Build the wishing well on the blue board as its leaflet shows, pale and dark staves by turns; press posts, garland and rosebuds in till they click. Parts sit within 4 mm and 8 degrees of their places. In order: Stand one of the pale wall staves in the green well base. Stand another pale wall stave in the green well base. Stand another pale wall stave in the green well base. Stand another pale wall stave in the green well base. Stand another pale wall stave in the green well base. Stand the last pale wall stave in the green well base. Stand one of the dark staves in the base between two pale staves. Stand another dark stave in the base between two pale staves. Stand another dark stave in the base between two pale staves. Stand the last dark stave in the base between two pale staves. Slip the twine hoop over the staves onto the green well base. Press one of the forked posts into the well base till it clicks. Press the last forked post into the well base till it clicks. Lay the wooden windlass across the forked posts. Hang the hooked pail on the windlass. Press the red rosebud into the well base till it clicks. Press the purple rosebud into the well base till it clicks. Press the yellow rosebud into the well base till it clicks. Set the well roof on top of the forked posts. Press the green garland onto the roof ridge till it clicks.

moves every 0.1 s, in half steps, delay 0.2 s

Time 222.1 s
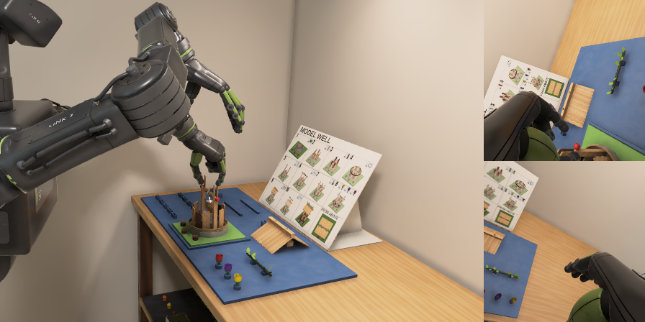C515 R484549511500600500599500515096t515488623i521606624m504606625r487607622l472604602e468525434 L482598571504595530401500514017t515475624i515431626m507456574r490460566l479461559e412566621

L505518449504534495500
L507526448504532495500
L510534449503532493500
L513542446503532493500
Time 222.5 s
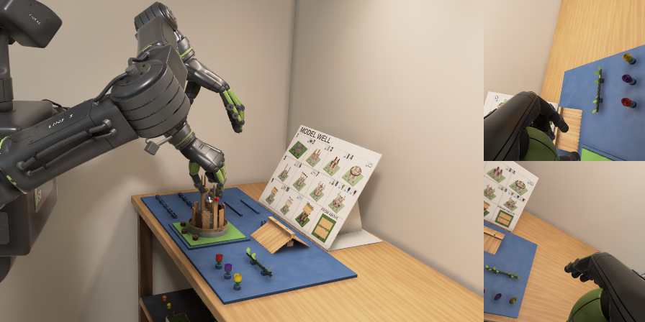C515 R484549511500600500599500515096t515488623i521606624m504606625r487607622l472604602e468525434 L483601561514594532407501536017t515475624i515431626m507456574r490460566l479461559e415568619

L516544447503534493500
L514546448503532493500
L513548454501528494500
L509550459501526494500
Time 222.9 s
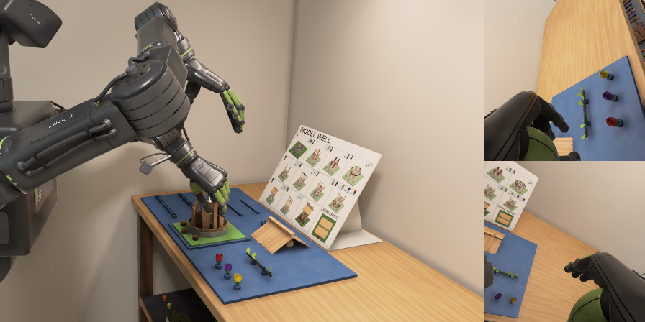C515 R484549511500600500599500515096t515488623i521606624m504606625r487607622l472604602e468525434 L487611549527592529420504560017t515475624i515431626m507456574r490460566l479461559e419573617

L507548474501516494500e505520492
L503548486501508497500
L498540494
L498532497
